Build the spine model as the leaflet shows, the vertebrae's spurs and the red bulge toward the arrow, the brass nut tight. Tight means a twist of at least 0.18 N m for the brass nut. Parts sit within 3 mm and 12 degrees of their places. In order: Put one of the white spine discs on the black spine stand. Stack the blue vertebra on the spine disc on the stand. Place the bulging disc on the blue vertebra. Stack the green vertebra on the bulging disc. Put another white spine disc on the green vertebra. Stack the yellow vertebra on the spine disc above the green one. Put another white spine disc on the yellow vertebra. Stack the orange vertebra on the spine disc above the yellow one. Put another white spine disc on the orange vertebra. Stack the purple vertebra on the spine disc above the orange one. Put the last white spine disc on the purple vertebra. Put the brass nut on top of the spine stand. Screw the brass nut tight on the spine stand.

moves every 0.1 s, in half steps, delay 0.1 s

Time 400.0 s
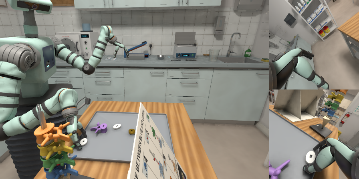C522 R446612377537593501501501400037t513506605i512573606m505537562e363597379 L476550538500600500402500482081t513510603i518411604m503410605e418567515

R498498501t500504500i500496500e500506510
Rt500504500e500508513
Rt500504500i500496500
Rt500504500i500496500
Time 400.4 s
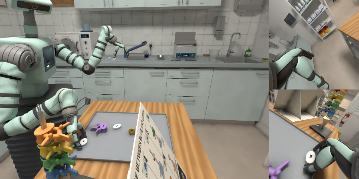C522 R446612377537593501501501400031t513510605i512570606m505537562e363598381 L476550538500600500402500482081t513510603i518411604m503410605e418567515

Rt500504500i500496500
Rt500504500i500495500
Rt500504500i500495500
Rt500504500i500495500
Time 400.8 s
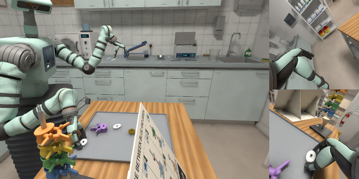C522 R446612377537593501501501400024t513515605i513566605m505537561e363598381 L476550538500600500402500482081t513510603i518411604m503410605e418567515

Rt500502500i500497500
Rt501506499i501493499m500500498
Rt501509498i501490498m500500497
Rt501508499i501491499
Rt500506499i500494499m500500497
Rt500504500i500496500
Rm500500497
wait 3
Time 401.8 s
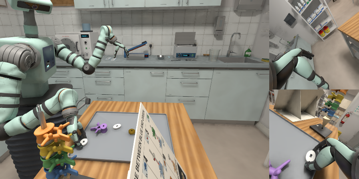C522 R446612377537593501501501400025t513514605i513566605m505537556e363598381 L476550538500600500402500482081t513510603i518411604m503410605e418567515

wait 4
R498496501
R498492501e503508518
R498486501e504512525
R497484500e505508519
R499484496500496500500
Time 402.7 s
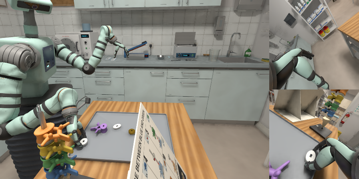C522 R446610377537593502501501400025t513514605i513566605m505537556e363600385 L476550538500600500402500482081t513510603i518411604m503410605e418567515

R503486488500490500500
R506484478499484498500
R507480470499480498500
R508474461500474500500
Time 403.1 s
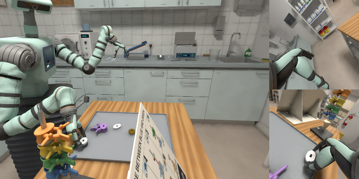C522 R447607373537593505511501401025t513514605i513566605m505537556e362596377 L476550538500600500402500482081t513510603i518411604m503410605e418567515

R511466456502468499500e484440417
R513454455500470497500t500505499i501495499e486428413
R513442457499474498500t500506499i501494499e493436432
R510434467499480498500t500507499i501493499m500500499e505452454
